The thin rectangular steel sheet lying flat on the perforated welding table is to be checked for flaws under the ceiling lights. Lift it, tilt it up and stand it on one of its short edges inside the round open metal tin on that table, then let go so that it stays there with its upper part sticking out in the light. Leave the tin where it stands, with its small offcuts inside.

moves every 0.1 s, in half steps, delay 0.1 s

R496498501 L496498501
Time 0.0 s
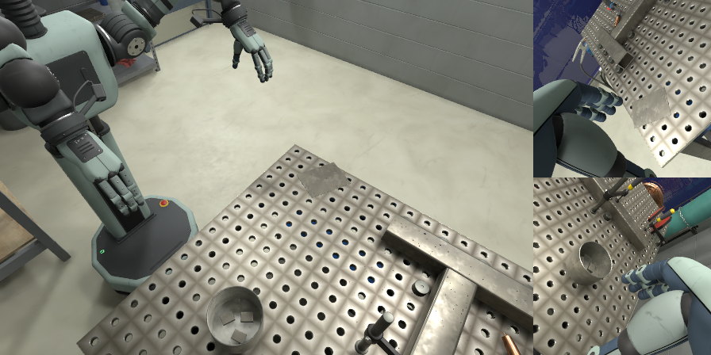C550 R437607329500600500578500438081t513490603i518589604m503590605r489590602e351544340 L490604426500600500422500562081t513510603i518411604m503411605r489410602e449563502

R496504501 L496502501
R498516500e504518499 L496516499e502516498
R498532498e502536500 L498532498e501532496
R498544498e502546498 L498544500e502544498
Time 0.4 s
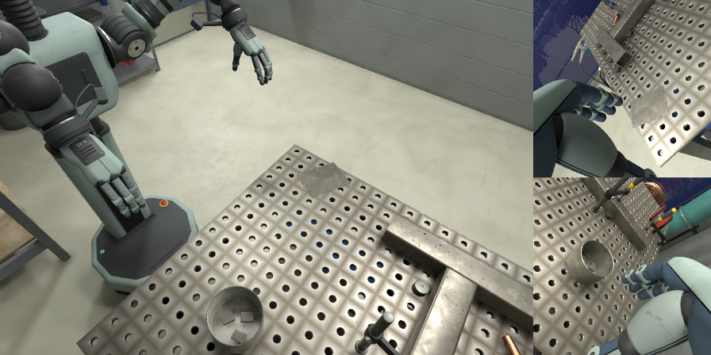C550 R437609329500600500578500438081t513490603i518589604m503590605r489590602e351545340 L490606426500600500422500562081t513510603i518411604m503411605r489410602e449564502

R498548498e504546497 L498548500e502546500
R496546501e502544498 L496544501e502544498
R496544501e502544498 L496542501e502542498
R496540501e502542500 L496540501e502540498
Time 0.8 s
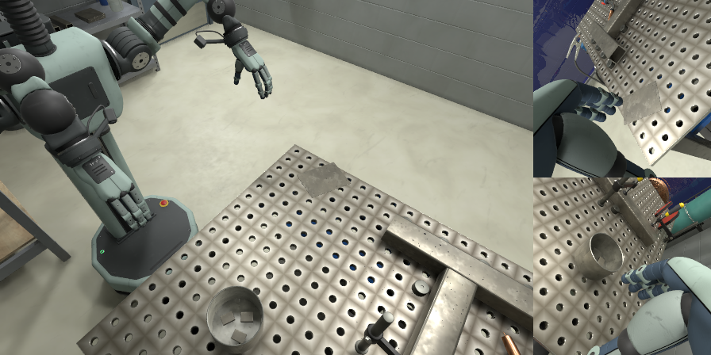C550 R437621329500600500578500438081t513490603i518589604m503590605r489590602e351555340 L490618426500600500422500562081t513510603i518411604m503411605r489410602e450574502

R496538501e502542500 L496538499e502538498
R496534501e502540502 L496534499e499536496
R496526499e501536504 L498524500e499532494
Re501520504 L498508500
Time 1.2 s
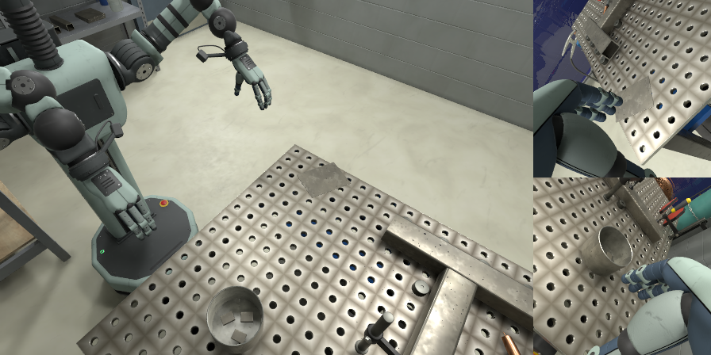C550 R437629329500600500578500438081t513490603i518589604m503590605r489590602e351564340 L490626426500600500422500562081t513510603i518411604m503411605r489410602e449583502

hold
hold
hold
hold
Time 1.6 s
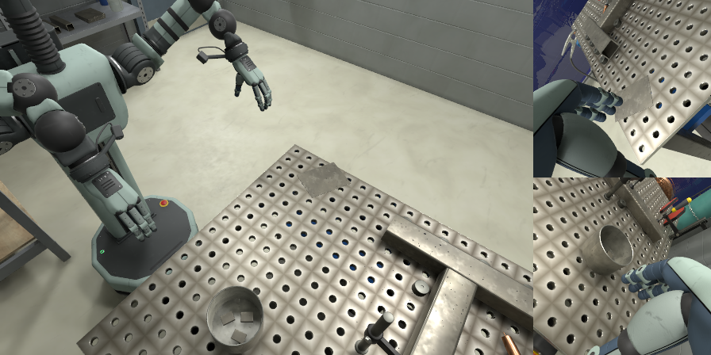C550 R437629329500600500578500438081t513490603i518589604m503590605r489590602e351566340 L490627426500600500422500562081t513510603i518411604m503411605r489410602e449585502

R498500500 L506502497t500498501i500502501m500502500r500502500
L514502496500498500500t500495501i500505501m500506500r500506500
L525504490500496500500t500492501i500509501m500509500r500509500
L536508482500494500500t500490500i500510500m500511500r500510500
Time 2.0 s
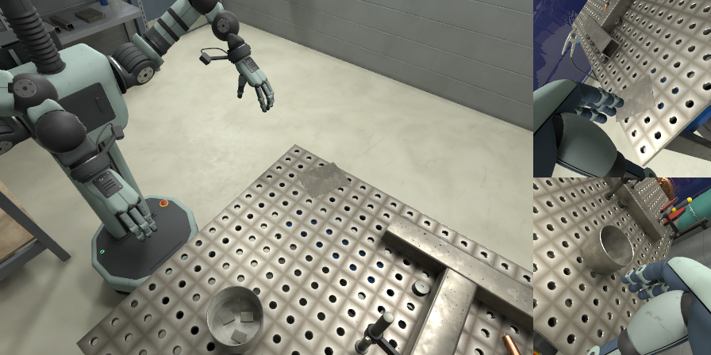C550 R437629329500600500578500438081t513490603i518589604m503590605r489590602e351566340 L493627425500600500421500561080t513507604i518415605m503414605r489414602e450585501

L549514476500492498500t500489500i500510500m500511500r500511500
L561520474500492498500t500495501i500502500m500501500r500506500
L572528471500490500500t500484500i500508501m500505500r500505500
L580534467500488500500t500498500i500502500m500502500r500501500
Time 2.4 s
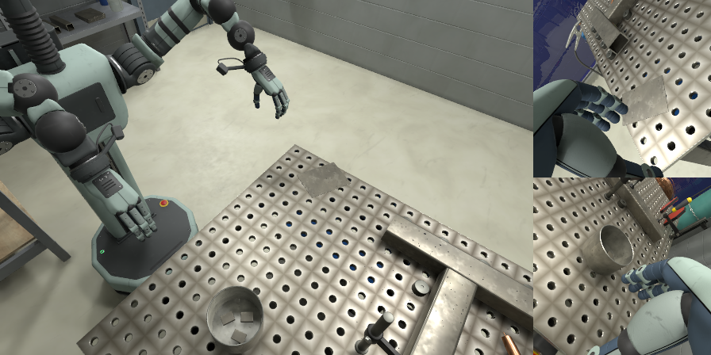C550 R437630329500600500578500438081t513490603i518589604m503590605r489590602e351566340 L505631420500600500418500557061t513497605i518424605m503423605r490425602e453584493

L580540467500488498500t500493500i500504500r500502500
L576544468500490498500t501483497i500511499m500508499r500501500
L570548471500490498500t500503500i500499500m500501500
L568550469500488498500
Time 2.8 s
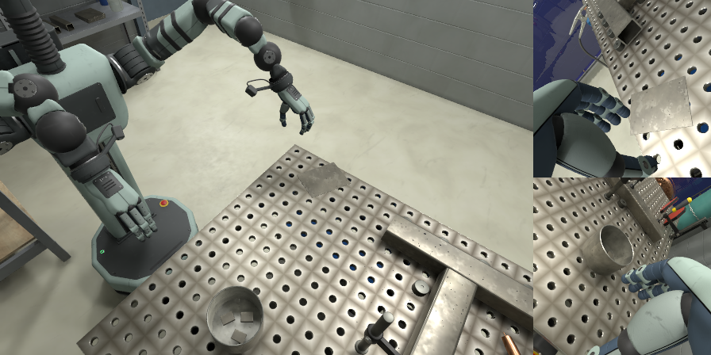C550 R437630329500600500578500438081t513490603i518589604m503590605r489590602e351566341 L523641412499600501413499549040t513483604i518433606m503429605r490426602e459585479

L564556468500488498500
L556560467498490498500
L552562472498490498500
L549562474500490498500
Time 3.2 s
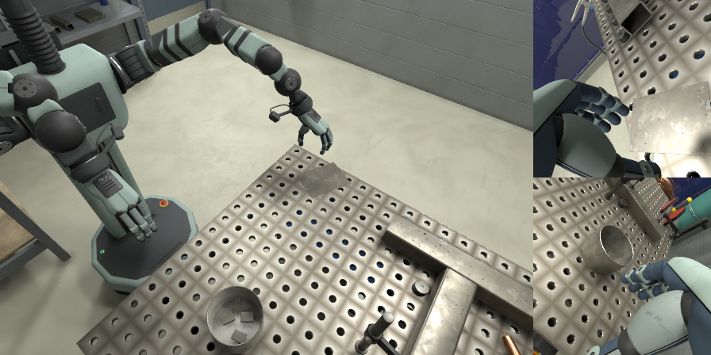C550 R437630329500600500578500438081t513490603i518589604m503590605r489590602e351566341 L537654405500600500409499542054t513493605i518427606m503427605r490427602e464592463

L541560477500492498500
L532556483500494500500
L524548486500494500500
L519540489500496498500
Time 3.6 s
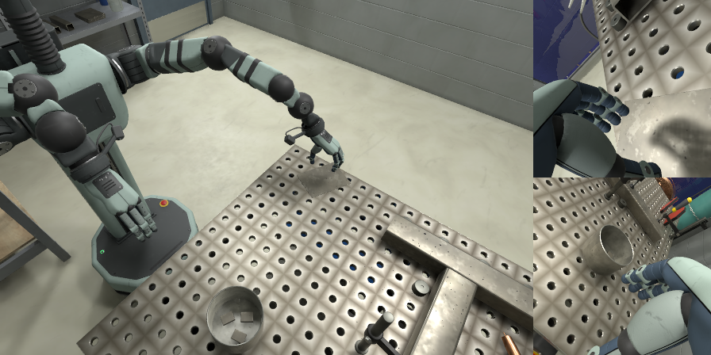C550 R437630329500600500578500438081t513490603i518589604m503590605r489590602e351566341 L547667401499600500407499537054t513494605i518427606m503427605r490427602e466604449

L511528494
L506516499500498498500
L500506500
hold
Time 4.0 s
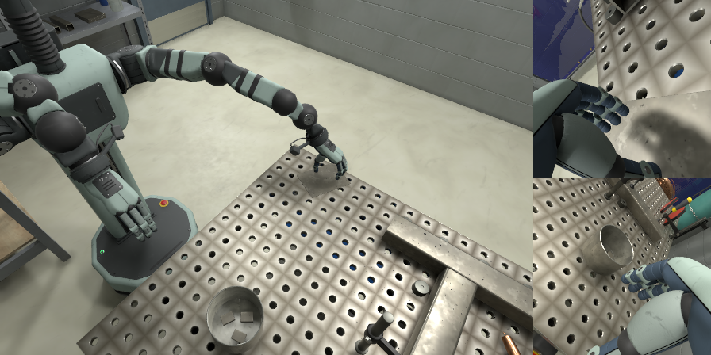C550 R437630329500600500578500438081t513490603i518589604m503590605r489590602e351566341 L550673399500600500406500535054t513494605i518427606m503427605r490427602e466612442

hold
L494498503
hold
L496502503
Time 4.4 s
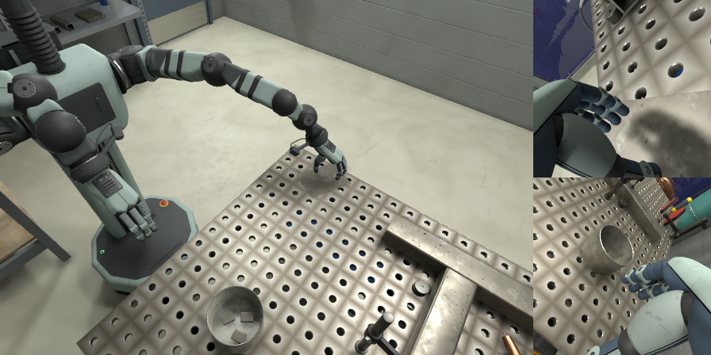C550 R437630329500600500578500438081t513490603i518589604m503590605r489590602e351566341 L550673399500600500406500535054t513494605i518427606m503427605r490427602e466613442

L496508503
L494514503
L494514503
L496512503
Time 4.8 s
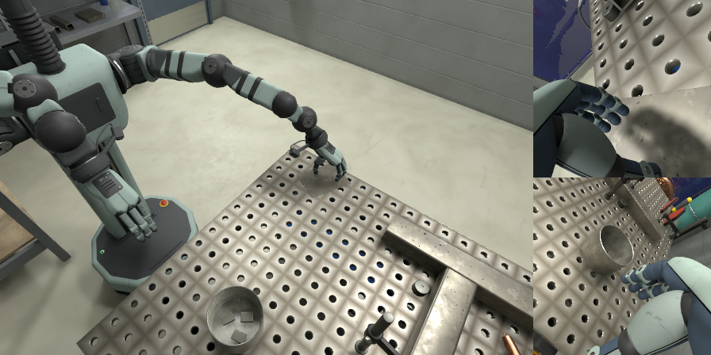C550 R437630329500600500578500438081t513490603i518589604m503590605r489590602e351566340 L550675399500600500406500535054t513494605i518427606m503427605r490427602e466613442

L496510501
L494506499
L494506499
hold
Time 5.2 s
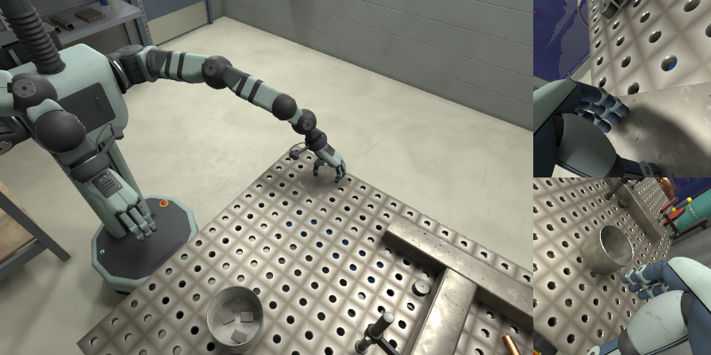C550 R437629329500600500578500438081t513490603i518589604m503590605r489590602e351566341 L550677399501600500406500535054t512494605i518427606m503427605r490427602e466615442

Lt501501499
hold
Li500500499m500499500
L494506501
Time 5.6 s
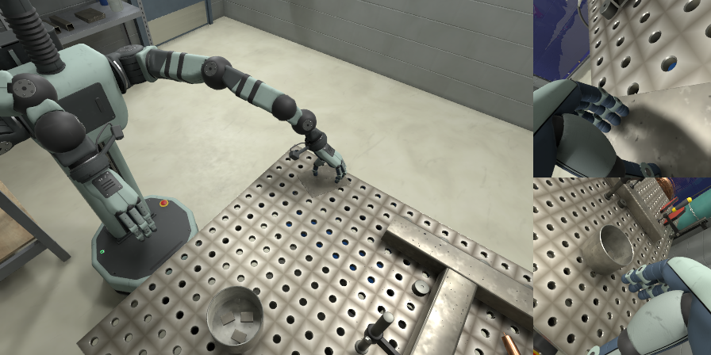C550 R437629329500600500578500438081t513490603i518589604m503590605r489590602e351566340 L550677399501600500406501535055t513494604i517427606m503427605r490427602e466615442

L492506501
L490506500500502502500t500500501
L485506496500504502500m500499501
L479506495500504502500i500500501
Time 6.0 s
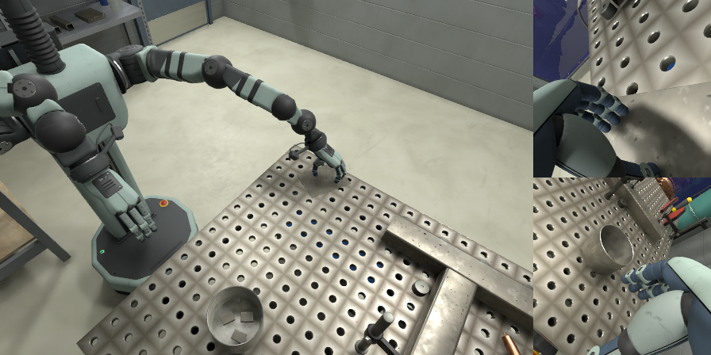C550 R437630329500600500578500438081t513490603i518589604m503590605r489590602e351566340 L549677399501600500406501535054t512494604i518427605m503426605r490427602e466615442

L475508496500506502500
L473508494500508502500
L473508494500508502500
L473508494500506502500t501498500i500501500e504500516
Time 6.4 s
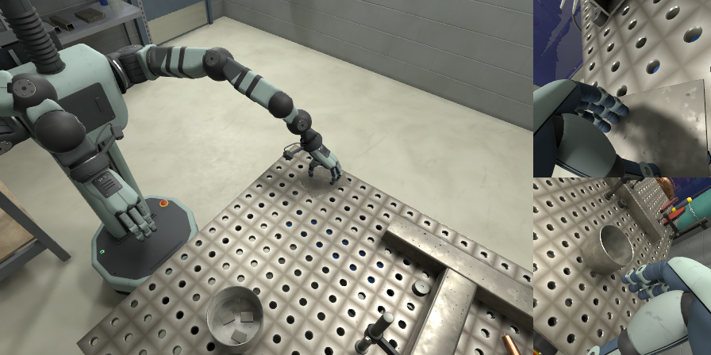C550 R437629329500600500578500438081t513490603i518589604m503590605r489590602e351566340 L545677398501600500408501540056t512494605i517427606m503425605r490427602e467611446

L475508496500506502500t501493500i500504500m501503500
L479506497t501488500i500506500m501504500
L484506498500504502500t502491500
Lt502497500i500502500m500503500
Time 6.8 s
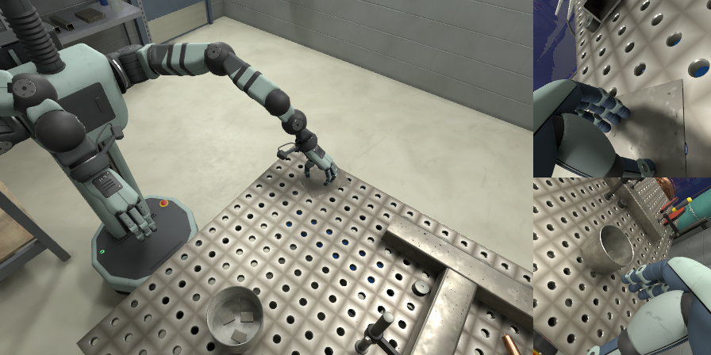C550 R437629329500600500578500438081t513490603i518589604m503590605r489590602e351566340 L542677397500600500410500543046t511487605i517431606m504427605r490427602e468609450

Lt502502500i500499500m500501500
Lt502504500i500498500
Lt501505500m500499500
L496502501t501506500i500496500m500498500r500498500
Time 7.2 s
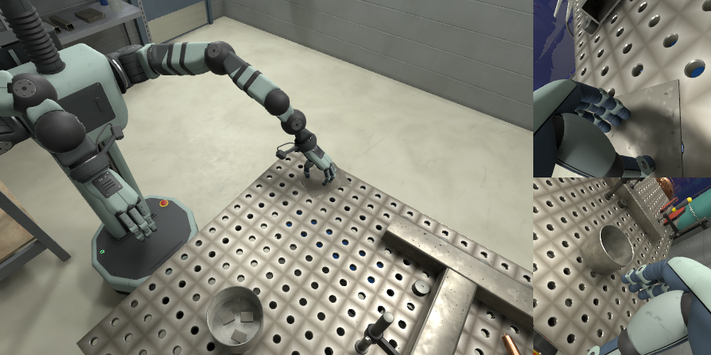C550 R437629329500600500578500438081t513490603i518589604m503590605r489590602e351566340 L541677397500600500410500543045t512487605i517432606m504429605r490427602e468609451

L496494501500498500500t500512501i500489501m500492501r500493501
L500488502500496500500t500518499i500485500m500487500r500486500
L505484503500492500500t500518498i500486499m500484500
L507486503502490500500i500490498r500491499
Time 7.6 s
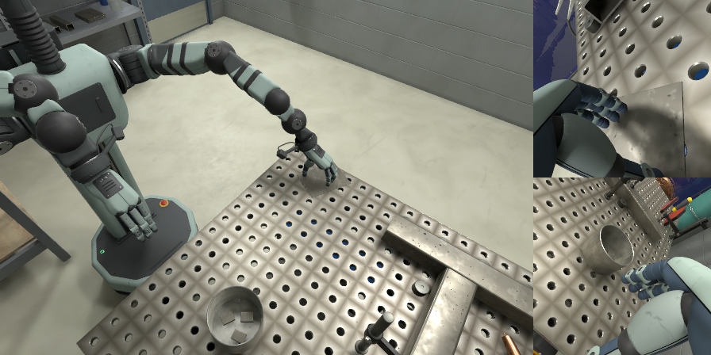C550 R437630329500600500578500438081t513490603i518589604m503590605r489590602e351566340 L542676397500600500409500541070t512501605i517419606m503419606r490417603e468608451

L511492504502488500500r500495500
L513496506500484500500i500497499r500497500
L517500505500482500500
L515500506500482498500
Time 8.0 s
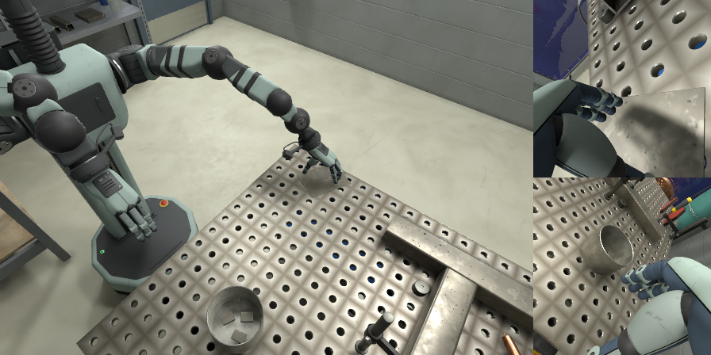C550 R437629329500600500578500438081t513490603i518589604m503590605r489590602e351566341 L545674398500600500405499531081t512510603i517411604m503410605r489410602e467610446

L511500504500486498500
L505498505
L498498502500498500500
hold
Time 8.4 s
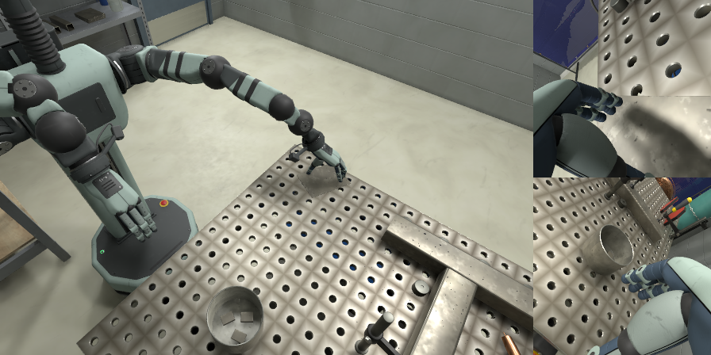C550 R437630329500600500578500438081t513490603i518589604m503590605r489590602e351566340 L548675398500600500403500523081t512510603i517411604m503410605r489410602e465613440

hold
hold
hold
hold
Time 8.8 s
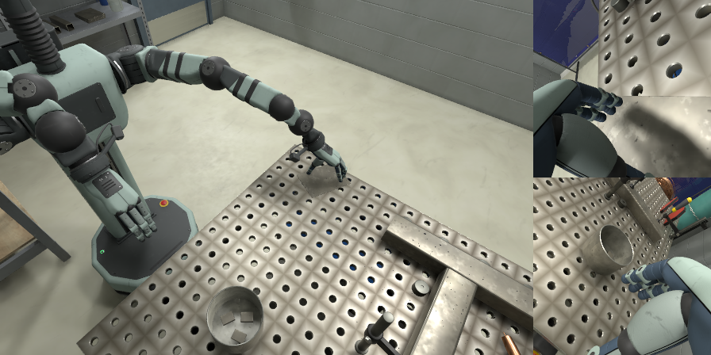C550 R437630329500600500578500438081t513490603i518589604m503590605r489590602e351566340 L548675398500600500403500523081t512510603i517411604m503410605r489410602e465614439

hold
hold
hold
Lt500501500i500498499
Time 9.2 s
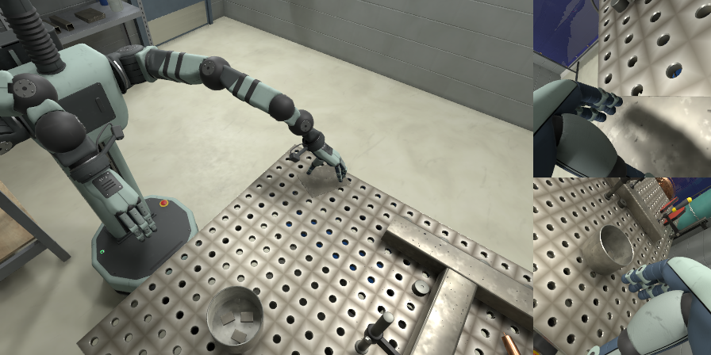C550 R437630329500600500578500438081t513490603i518589604m503590605r489590602e351566340 L548675398500600500403500523081t512510603i517411604m503410605r489410602e465614439

Lt501506498i500492497m500496498r500498499
Lt500513493i500485491m500489494r500492496
Lt500517488i500480486m500482488r500486491
Lt498515489i500485489m500486490r500485489
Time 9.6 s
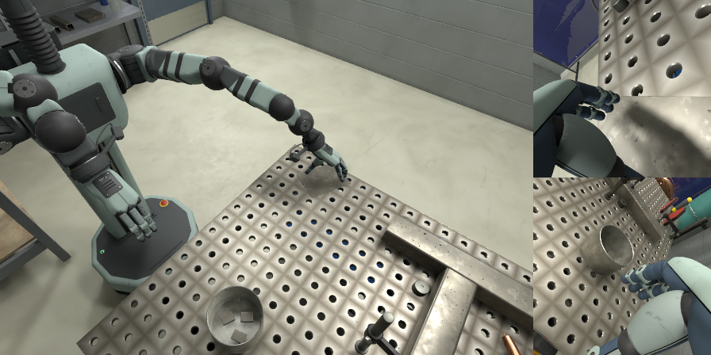C550 R437630329500600500578500438081t513490603i518589604m503590605r489590602e351566340 L548675398500600500403500523081t513519600i517403601m503404602r489406600e465614439

Lt500509491i500491491m500491492
Lm500494495r500493494
Lt501502497r500495496
Lt501500500i501500500m500499500r500498499
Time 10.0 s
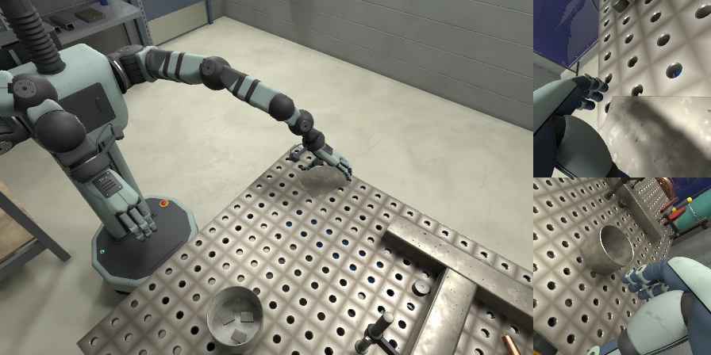C550 R437630329500600500578500438081t513490603i518589604m503590605r489590602e351566340 L548675398500600500403500523081t512531589i517391590m503391592r489392590e465614439

L492498503t500496504i500504504m500505504r500504504
L491500505t500496505i500508506r500505504
L493502505t500496504i500505504m500505504r500505504
L494506503t500497503i500506504m500505504r500505504
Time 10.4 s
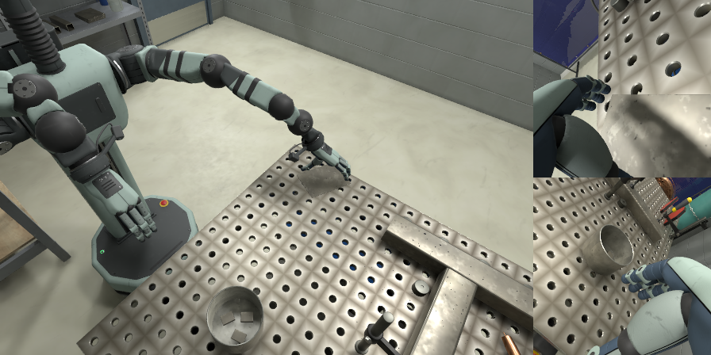C550 R437630329500600500578500438081t513490603i518589604m503590605r489590602e351566340 L548675398500600500403500523081t513528592i518394593m503394594r489394592e465613441

L494506503m500504503r500504503
Lt500498501
L496500501t500497501i500501501m500502501
Lt500498502i500499500
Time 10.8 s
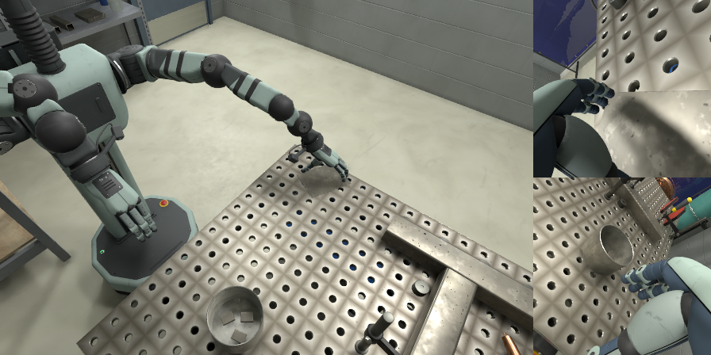C550 R437630329500600500578500438081t513490603i518589604m503590605r489590602e351566340 L548676399500600500403500523081t513525595i518400597m503399598r489399596e466613441

Lt500496502i500502501m500502501
Lt500502499i500501500m500500501
Lt500499500m500499500
Lt500496502i500503502m500502500
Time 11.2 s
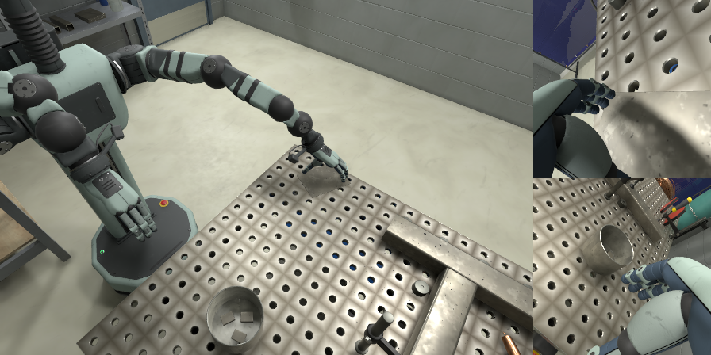C550 R437630329500600500578500438081t513490603i518589604m503590605r489590602e351566340 L548676399500600500403500523081t513523596i517401597m503400599r489399596e466614441

L494498503t500488506i500507504m500505501
L492496503t500500501i500498499m500501500
L490496504t500503499i500497499m500498500
Lm500497499
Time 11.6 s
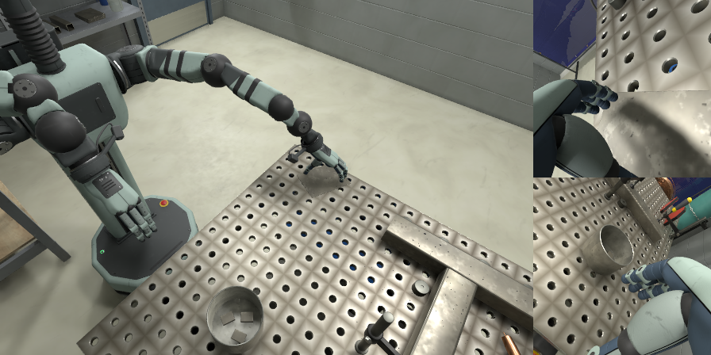C550 R437630329500600500578500438081t513490603i518589604m503590605r489590602e351566340 L547676399500600500403500523081t513516600i517404600m503403600r489399596e466613441

Li500499499
hold
hold
L496500503
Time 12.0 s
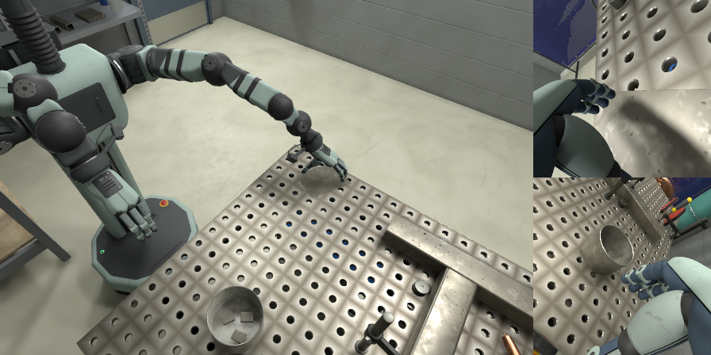C550 R437630329500600500578500438081t513490603i518589604m503590605r489590602e351566340 L547676399500600500403500523081t513521598i518400598m503400599r489399596e466612442

L496504503
L494508503
L494510503
L494510501
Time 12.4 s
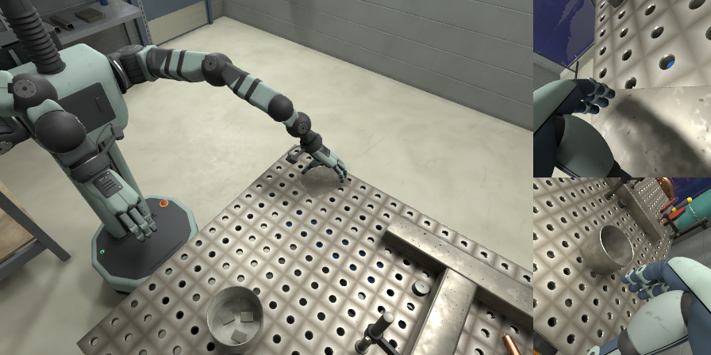C550 R437630329500600500578500438081t513490603i518589604m503590605r489590602e351566340 L547677399500600500403500523081t513521597i518400597m503400599r489399596e466613442

L496508501
L496504501
hold
hold
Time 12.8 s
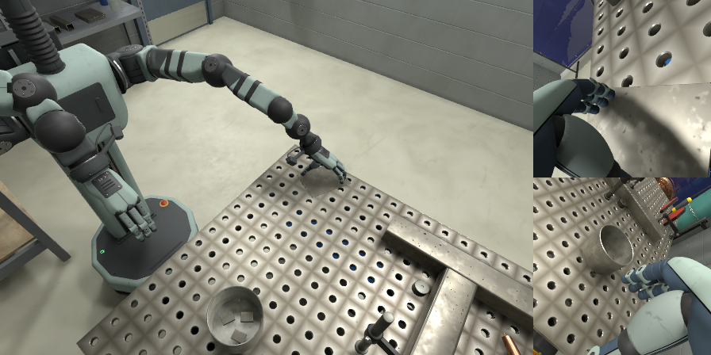C550 R437629329500600500578500438081t513490603i518589604m503590605r489590602e351566340 L547679399500600500403500523081t513521597i518400597m503399598r489399596e466614443

L492502501
L488502500500502502500
L484502498500504502500
L482502499500506500500
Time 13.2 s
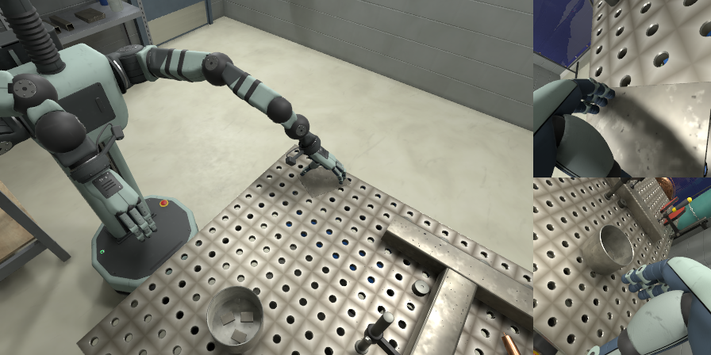C550 R437630329500600500578500438081t513490603i518589604m503590605r489590602e351566340 L546679399500600500403500524081t513522597i518400597m503398598r489399596e466613443

L482502499t500500499m501502501
L484502498500504502500m501503502
hold
hold
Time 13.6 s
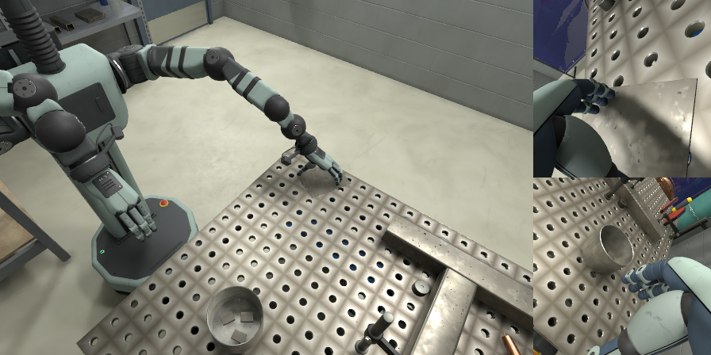C550 R437629329500600500578500438081t513490603i518589604m503590605r489590602e351566340 L543679398500600500404501527081t513521597i518400597m503397598r489399596e467611447

Lm501504502
hold
L494502501m501505502
L494498501
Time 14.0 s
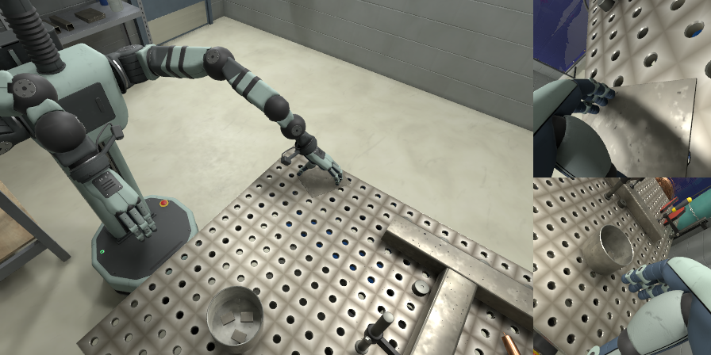C550 R437629329500600500578500438081t513490603i518589604m503590605r489590602e351566340 L543679398501600500404501527081t513521596i518400597m503397598r489399596e467611447

L496492501m501505502
L500484502500498502500t500500501
L504478501498496500500
L506482501496490499500m499498499
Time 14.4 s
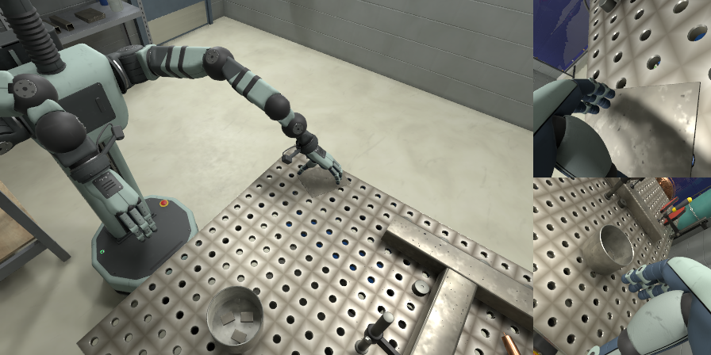C550 R437630329500600500578500438081t513490603i518589604m503590605r489590602e351566340 L544677398500600500403500526081t513522597i518400597m504402600r489399596e467610446

L510490502492484499500
L512496502490478500500
L512498500490474500500
L510500500488472498500
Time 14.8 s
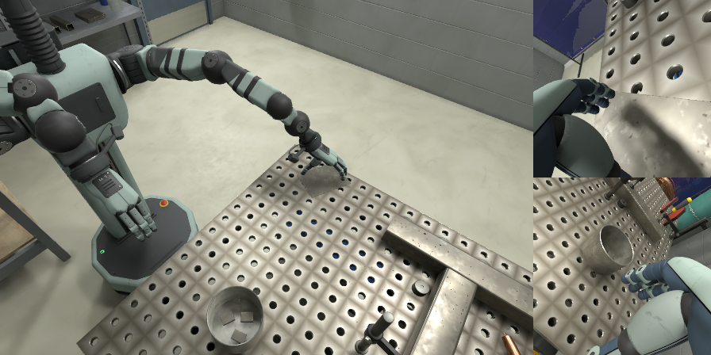C550 R437629329500600500578500438081t513490603i518589604m503590605r489590602e351566340 L547675398501600493401501512081t513521598i518400597m503400599r489399596e466612443

L508500501488472498500
L507498503488472498500
L506498501488474498500
L507498503490476498500
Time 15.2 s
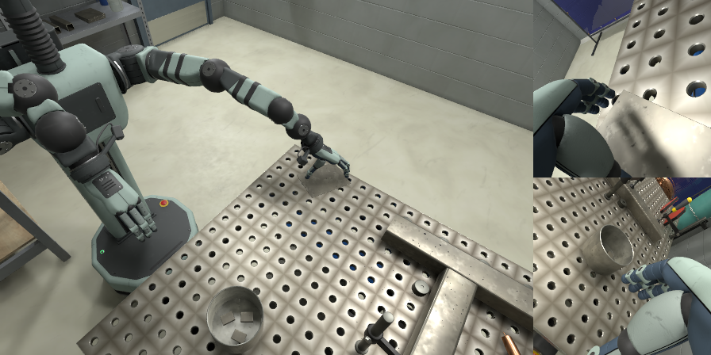C550 R437630329500600500578500438081t513490603i518589604m503590605r489590602e351566340 L550675397504599484400503491081t513521598i518400597m503400599r489399596e465615439

L502498502492480499500
L500498502494484499500
L498498500494488499500
L498496500496492499500
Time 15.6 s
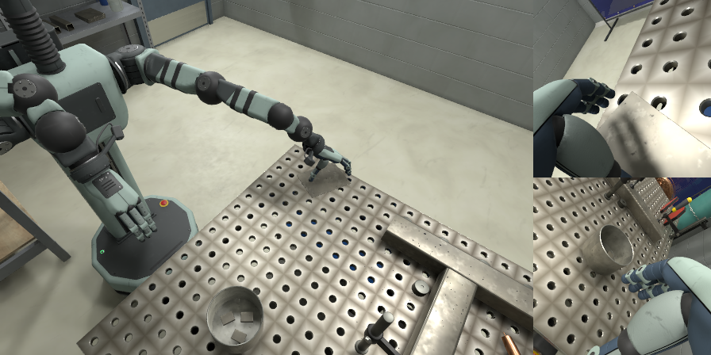C550 R437630329500600500578500438081t513490603i518589604m503590605r489590602e351566340 L552675397507597479403502477081t513521598i518400597m503400599r489399596e462621432

L496498503498494498500
L494504503
L494510503
L494512503e505504503
